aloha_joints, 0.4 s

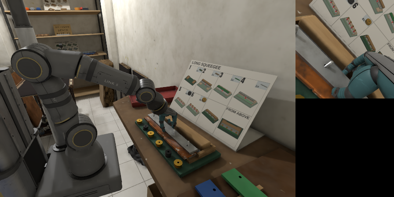R joints -17 -19 -27 136 8 29 -28, 393 -28 907, -4 0 -100, 98 19 -4, 18, tips 13 19 104, 13 62 105, 5 37 57. Torso joints 436. Base. Camera 176 -522 1280, 24 88 -40, 96 -29 -5
[-0.288, -0.336, -0.471, 2.365, 0.146, 0.513, -0.496, 0.22, 0.013, 0.019, 0.104, 0.013, 0.062, 0.105, 0.005, 0.037, 0.057, 0.436, 0.000, 0.000, 0.000]

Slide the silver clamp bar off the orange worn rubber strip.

[-0.296, -0.333, -0.479, 2.363, 0.147, 0.509, -0.499, 0.04, 0.013, 0.034, 0.100, 0.014, 0.047, 0.102, 0.005, 0.038, 0.053, 0.442, 0.000, 0.000, 0.000]
